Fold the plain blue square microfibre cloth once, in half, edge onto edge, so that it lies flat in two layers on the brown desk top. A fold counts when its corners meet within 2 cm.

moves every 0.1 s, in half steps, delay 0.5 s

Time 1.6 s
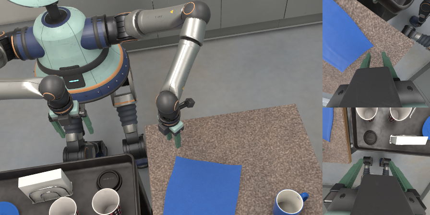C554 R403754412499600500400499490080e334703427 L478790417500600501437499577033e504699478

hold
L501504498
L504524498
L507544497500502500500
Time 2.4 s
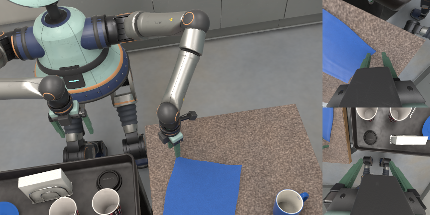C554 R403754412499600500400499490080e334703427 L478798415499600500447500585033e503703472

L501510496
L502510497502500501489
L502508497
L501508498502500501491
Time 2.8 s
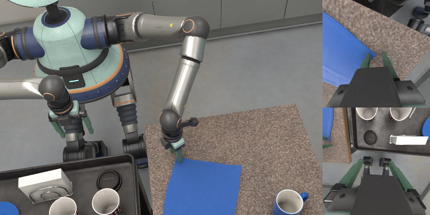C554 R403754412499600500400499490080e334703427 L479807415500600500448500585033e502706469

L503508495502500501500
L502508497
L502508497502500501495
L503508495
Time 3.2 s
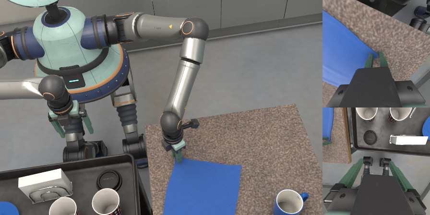C554 R403754412499600500400499490080e334703427 L479808413500600499448501585017e502707468

hold
hold
L507492493496486502500
L514474486489472505500
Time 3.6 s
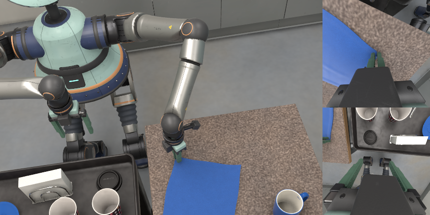C554 R403754412499600500400499490080e334703427 L480808412500600499448501585003e502707467

L519464479487466506500
L522462474487466506500
L529466467487466506500
L535472461488466507500
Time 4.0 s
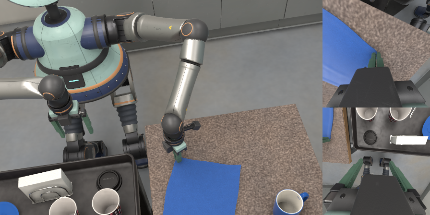C554 R403754412499600500400499490080e334703427 L480808412500600500448500585002e502707467

L538476460488466507500
L538482460487466508500
L539488463486466507500
L535494468487466508500
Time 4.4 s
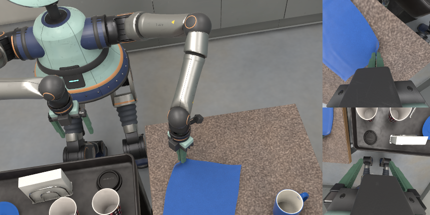C554 R403754412499600500400499490080e334703427 L485800406497599489428505569002e504706472

L533498472489466509500
L532504473489468509500
L537508477488468511500
L542512480488466511500
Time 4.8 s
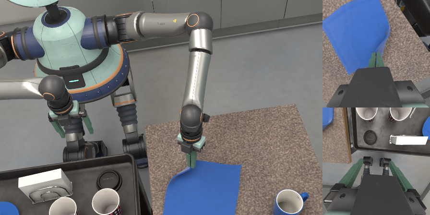C554 R403754412499600500400499490080e334703427 L493796398495598479412506547002e506707474

L550518485488468511500
L554520490490468512500
L550518497490468515500
L539516502488468514500
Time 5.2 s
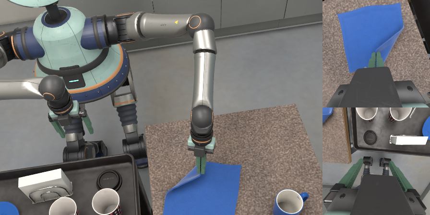C554 R403754412499600500400499490080e334703427 L501796392495595470403502524002e507709475

L532514507488468514500
L528512509490468515500
L528508509491468518500
L527506510491470518500
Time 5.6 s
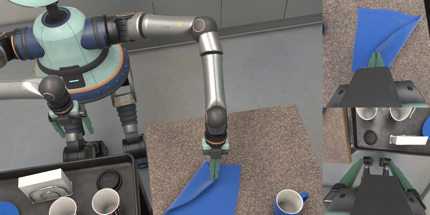C554 R403754412499600500400499490080e334703427 L512799389495592461400494499002e509713477

L527504513491470518500
L524502514491470518500
L524502514491470521500
L525502517491472521500
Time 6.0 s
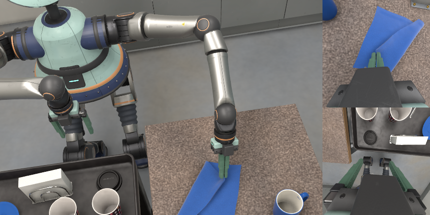C554 R403754412499600500400499490080e334703427 L519802391495588452405481476002e512717482

L524500518493472522500
L519500518494474520500
L512502510497484512500
hold
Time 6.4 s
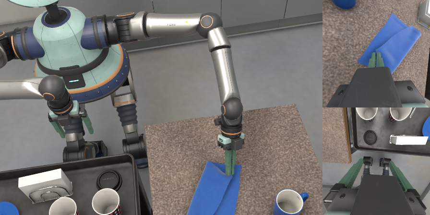C554 R403754412499600500400499490080e334703427 L525803394495583445416466457002e514720488

hold
hold
hold
L511500509497490508500
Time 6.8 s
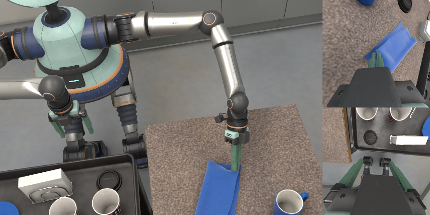C554 R403754412499600500400499490080e334703427 L530803397494579439432453444002e516724495

L519500515495482516500
L519500515496484514500
L512500510496488509513
L505496503
L498494496499498502523
L494490494
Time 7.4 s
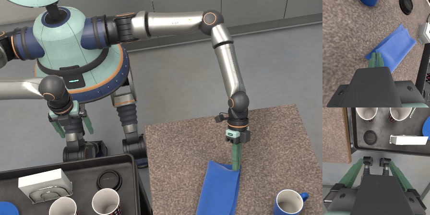C554 R403754412499600500400499490080e334703427 L531803398495579438435450442002e517725497

L494486498500500500510
L498480511
L501472520500500500504
L500456522
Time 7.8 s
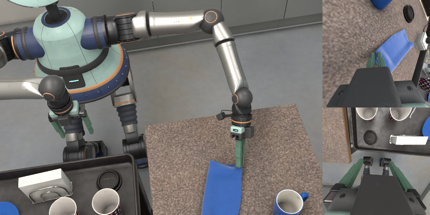C554 R403754412499600500400499490080e334703427 L534803400494576436445444438008e517727501

L500438519501500498526
L502422511
L503414507500500500535
L501420503
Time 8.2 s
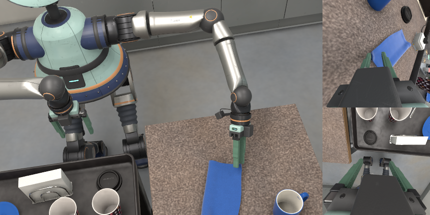C554 R403754412499600500400499490080e334703427 L533800400494576435445444439032e517728503

L499434502
L499464502
L500488500
hold
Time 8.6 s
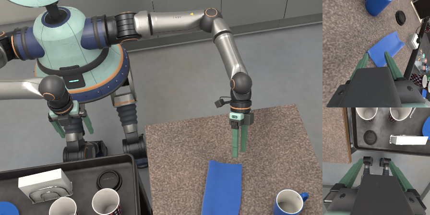C554 R403754412499600500400499490080e334703427 L533789404495576435445444439049e517736511

hold
hold
hold
hold
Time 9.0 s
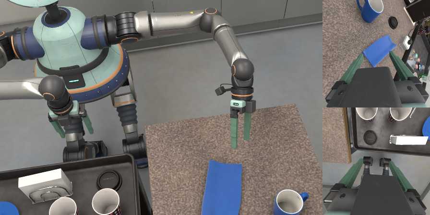C554 R403754412499600500400499490080e334703427 L533773405495576435445444439080e517736511

hold
hold
hold
hold
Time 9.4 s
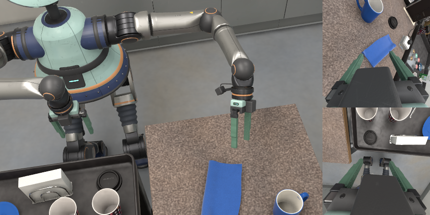C554 R403754412499600500400499490080e334703427 L533773404494576435445444439080e517736511

hold
hold
hold
hold
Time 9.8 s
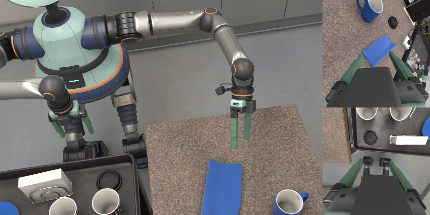C554 R403754412499600500400499490080e334703427 L533773404494576435445444439080e517736511

done
